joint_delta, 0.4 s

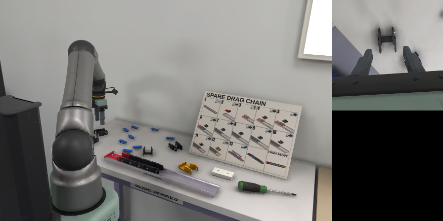R joints -37 47 -3 75 3 58 61, 554 364 80, 0 0 -100, -46 -89 0, 58. Torso joints 531. Base. Camera -469 -567 603, 83 45 -32, 48 -88 2

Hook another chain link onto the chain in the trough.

R501503500500500497499500 B500500500
